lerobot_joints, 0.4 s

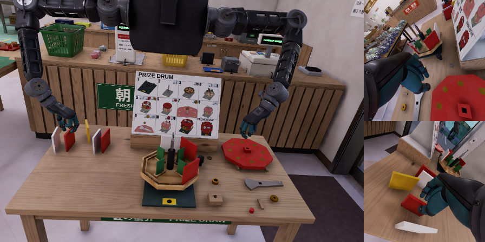R joints 45 95 -104 108 137 -34 -121, 206 -418 898, 0 0 -100, 7 100 0, 22, tips 15 28 124, 24 65 126, 6 65 125, -10 40 66. L joints 44 101 -92 120 127 -23 -83, 282 388 972, 0 0 -100, -48 88 0, 16, tips 15 -31 124, 24 -62 125, 6 -62 125, -10 -40 66. Torso joints 528. Base. Camera 1208 -11 1516, -88 9 -47, 5 99 10
{"right_j1.pos": 44.7, "right_j2.pos": 94.7, "right_j3.pos": -104.3, "right_j4.pos": 107.8, "right_j5.pos": 137.5, "right_j6.pos": -34.3, "right_j7.pos": -121.3, "right_grip.pos": 23, "right_thumb_x.pos": 14.9, "right_thumb_y.pos": 28.3, "right_thumb_z.pos": 124.5, "right_index_x.pos": 23.9, "right_index_y.pos": 65.4, "right_index_z.pos": 125.5, "right_middle_x.pos": 6.2, "right_middle_y.pos": 65.1, "right_middle_z.pos": 125.1, "right_ring_x.pos": -9.9, "right_ring_y.pos": 40.5, "right_ring_z.pos": 65.9, "left_j1.pos": 43.6, "left_j2.pos": 101.0, "left_j3.pos": -92.1, "left_j4.pos": 120.1, "left_j5.pos": 126.7, "left_j6.pos": -23.3, "left_j7.pos": -83.2, "left_grip.pos": 16, "left_thumb_x.pos": 15.3, "left_thumb_y.pos": -31.3, "left_thumb_z.pos": 124.5, "left_index_x.pos": 23.9, "left_index_y.pos": -62.3, "left_index_z.pos": 125.3, "left_middle_x.pos": 6.3, "left_middle_y.pos": -62.1, "left_middle_z.pos": 125.1, "left_ring_x.pos": -9.8, "left_ring_y.pos": -40.4, "left_ring_z.pos": 66.2, "t1.pos": 527.9, "forward.pos": 0.0, "left.pos": 0.0, "turn_left.pos": 0.0}

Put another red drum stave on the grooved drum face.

{"right_j1.pos": 44.2, "right_j2.pos": 93.0, "right_j3.pos": -105.0, "right_j4.pos": 106.2, "right_j5.pos": 138.9, "right_j6.pos": -33.4, "right_j7.pos": -123.0, "right_grip.pos": 21, "right_thumb_x.pos": 14.9, "right_thumb_y.pos": 30.8, "right_thumb_z.pos": 124.5, "right_index_x.pos": 23.9, "right_index_y.pos": 62.4, "right_index_z.pos": 125.5, "right_middle_x.pos": 6.2, "right_middle_y.pos": 62.7, "right_middle_z.pos": 125.0, "right_ring_x.pos": -9.9, "right_ring_y.pos": 40.9, "right_ring_z.pos": 65.6, "left_j1.pos": 43.6, "left_j2.pos": 101.0, "left_j3.pos": -92.2, "left_j4.pos": 120.1, "left_j5.pos": 126.8, "left_j6.pos": -23.3, "left_j7.pos": -83.3, "left_grip.pos": 16, "left_thumb_x.pos": 15.4, "left_thumb_y.pos": -31.4, "left_thumb_z.pos": 124.5, "left_index_x.pos": 23.9, "left_index_y.pos": -62.2, "left_index_z.pos": 125.3, "left_middle_x.pos": 6.3, "left_middle_y.pos": -61.8, "left_middle_z.pos": 125.1, "left_ring_x.pos": -9.8, "left_ring_y.pos": -40.4, "left_ring_z.pos": 66.3, "t1.pos": 527.9, "forward.pos": 0.0, "left.pos": 0.0, "turn_left.pos": 0.0}
